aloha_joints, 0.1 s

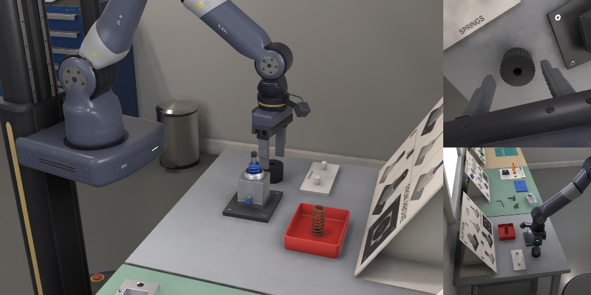R joints -11 41 87 0 52 -168, 515 89 904, 0 0 -100, -1 -100 0, 67. Torso joints 511. Base. Camera 1002 -923 1423, -48 78 -40, 86 52 -2
[-0.194, 0.719, 1.521, -0.004, 0.899, -2.932, 0.61, 0.511, 0.000, 0.000, 0.000]

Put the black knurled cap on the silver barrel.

[-0.196, 0.763, 1.531, -0.004, 0.845, -2.930, 0.61, 0.511, 0.000, 0.000, 0.000]
